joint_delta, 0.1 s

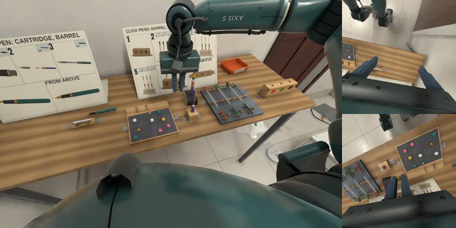R joints 106 38 -103 102 -78 84 -108, 457 -148 164, 0 0 -100, 17 99 0, 12. L joints 8 113 13 121 121 -95 33, 311 364 287, 0 0 -100, 0 100 0, 110. Torso joints 355. Base. Head -16 51. Camera 103 -21 478, 61 -18 -77, -28 -96 0

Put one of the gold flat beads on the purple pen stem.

R532564486542512511551488 L499501501500500500500500 B500500500
